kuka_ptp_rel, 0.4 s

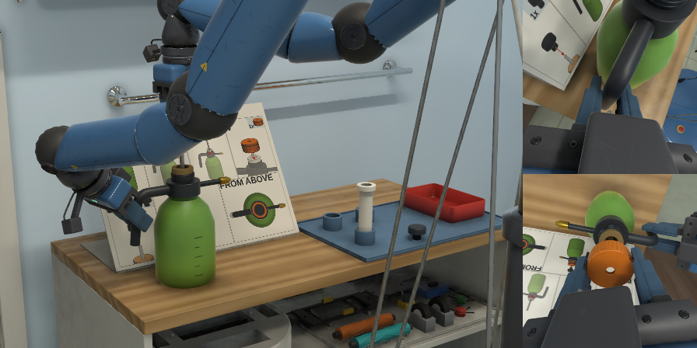R joints -32 45 59 0 -104 -163, 588 103 280, 0 0 -100, -25 97 0, 51. L joints 15 28 49 45 -83 -104, 602 192 129, 15 -69 -71, -98 -18 -3, 22. Torso joints 830. Base. Camera -645 895 594, 76 -60 -26, -62 -78 -1

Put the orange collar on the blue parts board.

R: PTP_REL {A1 5.86, A2 -10.11, A3 21.85, A4 0.19, A5 -6.84, A6 23.81}
R: GRIP(41.1)
L: PTP_REL {A1 -0.04, A2 -0.09, A3 0.20, A4 -0.02, A5 -0.04, A6 0.09}
L: GRIP(0.4)
